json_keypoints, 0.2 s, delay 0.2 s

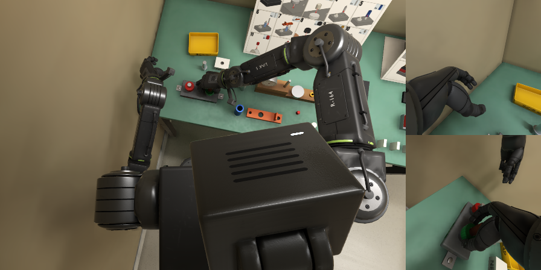R 432 32 55, -1 2 -100, 27 96 2, 39, tips 12 12 105, 20 64 105, 6 64 105, -8 34 51, -18 34 46. L 493 201 145, 44 -38 -82, -66 -75 0, 44, tips 13 -11 104, 20 -68 105, 5 -67 105, -8 -34 55, -18 -33 51. Base. Camera 119 62 1004, 15 0 -99, -2 -100 0
{"right": {"points": [432.8, 30.2, 175.1, 423.6, 3.8, 54.7, 439.7, 61.0, 55.6], "thumb": [11.9, 12.1, 104.6], "index": [20.1, 64.2, 105.3], "middle": [5.6, 64.2, 105.0], "ring": [-8.0, 34.4, 50.9], "little": [-18.2, 33.8, 46.1]}, "left": {"points": [440.9, 246.6, 242.7, 472.2, 177.0, 144.7, 514.2, 225.1, 144.9], "thumb": [12.7, -11.1, 104.3], "index": [19.6, -67.8, 105.0], "middle": [5.4, -67.4, 104.8], "ring": [-8.2, -33.7, 55.3], "little": [-17.8, -32.7, 50.6]}, "base": [0.0, 0.0, 0.000]}

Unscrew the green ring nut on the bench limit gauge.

{"right": {"points": [433.9, 29.3, 174.3, 408.1, 18.7, 54.3, 460.3, 40.0, 54.4], "thumb": [12.8, 14.9, 104.6], "index": [20.3, 64.3, 105.3], "ring": [-8.0, 34.1, 53.5], "little": [-17.4, 32.5, 48.7]}, "left": {"points": [440.6, 246.4, 242.9, 471.9, 176.9, 144.9, 514.1, 225.0, 145.0], "thumb": [12.8, -10.6, 104.3], "index": [19.6, -68.0, 105.0], "middle": [5.3, -67.5, 104.8], "ring": [-8.2, -33.8, 55.1], "little": [-17.6, -32.7, 50.7]}, "base": [-0.1, -0.1, 0.000]}
